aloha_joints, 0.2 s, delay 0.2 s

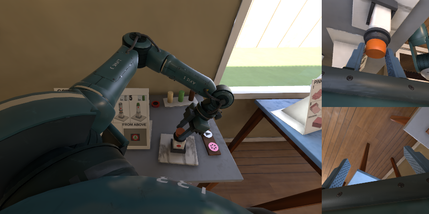R joints -25 138 34 112 -50 75 -139, 395 -247 313, 0 0 -100, 0 100 0, 110. L joints 103 31 -115 107 -72 97 25, 351 186 147, -35 36 -87, -72 -70 0, 43. Torso joints 383. Base. Head 43 42. Camera 91 57 537, 54 51 -67, 68 -73 0
[1.792, 0.547, -2.003, 1.870, -1.249, 1.688, 0.436, 0.39, -0.437, 2.403, 0.601, 1.955, -0.876, 1.313, -2.418, 1.00, 0.383, 0.000, 0.000, 0.000, 0.749, 0.734]

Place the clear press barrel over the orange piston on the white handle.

[1.799, 0.549, -1.999, 1.873, -1.242, 1.695, 0.436, 0.48, -0.437, 2.402, 0.601, 1.956, -0.876, 1.312, -2.418, 1.00, 0.383, 0.000, 0.000, 0.000, 0.748, 0.734]
